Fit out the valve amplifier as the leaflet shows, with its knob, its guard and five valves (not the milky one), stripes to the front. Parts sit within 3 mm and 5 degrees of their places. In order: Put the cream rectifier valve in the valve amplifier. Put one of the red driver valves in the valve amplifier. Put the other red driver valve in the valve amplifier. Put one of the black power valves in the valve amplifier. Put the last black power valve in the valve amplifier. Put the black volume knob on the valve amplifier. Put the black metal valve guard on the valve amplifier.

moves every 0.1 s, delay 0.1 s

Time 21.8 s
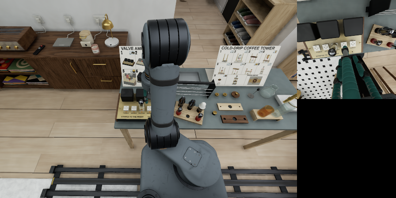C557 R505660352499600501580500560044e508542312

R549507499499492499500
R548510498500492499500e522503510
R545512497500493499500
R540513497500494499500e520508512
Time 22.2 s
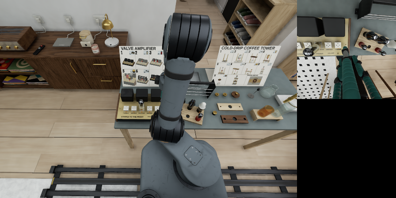C557 R526663351499600500573500569042e519542316

R536514499500495499503
R529514499500496499503
R524515499500497499497
R520517498
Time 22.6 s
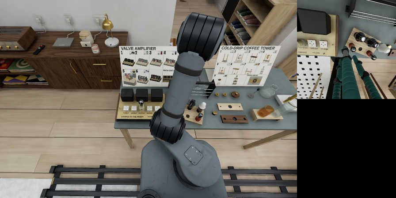C557 R542669351499600500567501574045e529545322

R516518498500499499500e514512511
R511518499
R507518500
R504519501
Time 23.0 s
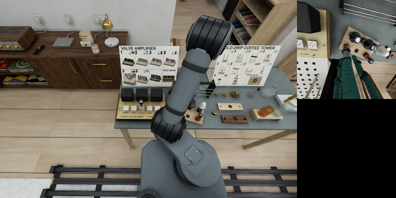C557 R549677350499600500565501576040e536550328

R502519501
R500519500
R500518500
R500517501
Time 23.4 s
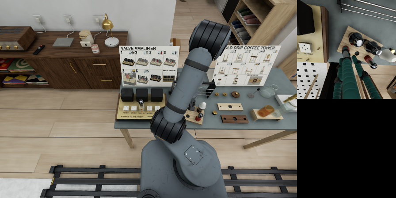C557 R550685350500600500565500576040e541556334

R500514501
R500510500
R500507500e500507501
R500504500
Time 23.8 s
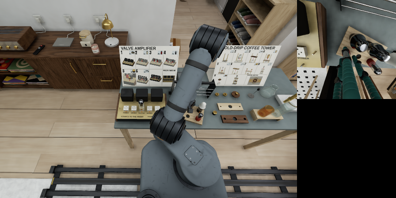C557 R550692350500600500566500576040e543561338

R499502499
hold
Re498501498
hold
